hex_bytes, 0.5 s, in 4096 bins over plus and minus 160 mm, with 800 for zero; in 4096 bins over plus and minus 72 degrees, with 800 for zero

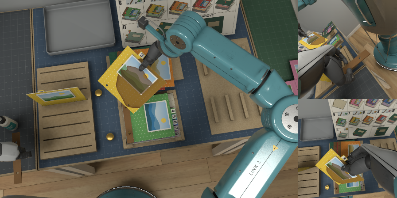R -14 764 334, -59 71 -40, 29 64 71, 0, tips 17 41 124, 21 53 125, 7 53 125. L -388 886 94, 0 100 0, -99 0 -15, 9, tips 17 -29 107, 18 -62 109, 6 -45 64. Base. Camera 979, 0 95 30, 100 0 0

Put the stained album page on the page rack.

A1882185C6FA6F16BEFFF800800800800800800800800800800800800800800800FFF800800800800800800800800800800800800
